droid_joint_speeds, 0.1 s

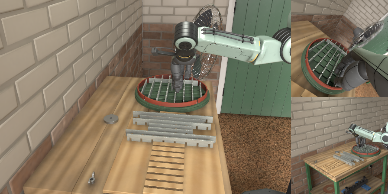R joints 7 9 93 -39 -107 90, 501 -179 92, -1 -1 -100, -30 -95 2, 8, tips 19 43 149, 30 70 150, 8 70 149, -13 48 79. Torso joints 823. Base. Camera 776 733 514, -14 -88 -44, -99 16 -1

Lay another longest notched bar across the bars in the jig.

[-0.42, 0.06, -0.17, 0.04, -0.17, 0.41, 0.93, 0.000, 0.000, 0.000, 0.000, 0.000, 0.000, 0.000, 0.000, 0.000, 0.000, 0.000, 0.000, 0.000, 0.000, 0.000, 0.00]
